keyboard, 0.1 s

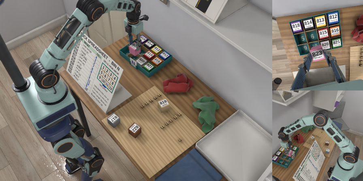R -60 1293 1303, -1 100 0, 72 0 -70, 48. Base. Camera 2251, -3 80 60, 100 4 0

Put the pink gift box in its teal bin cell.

> a2 f9 w5 x4
